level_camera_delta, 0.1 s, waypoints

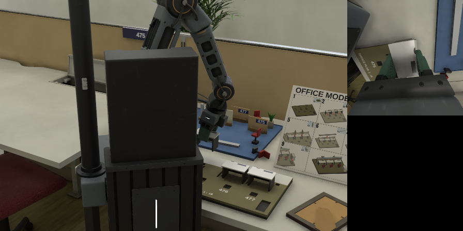R 118 689 1470, -24 96 14, 49 -1 87, 47. Base. Camera 812, 0 39 92, 100 0 0

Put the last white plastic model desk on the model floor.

R511526433499499500490 B500500500
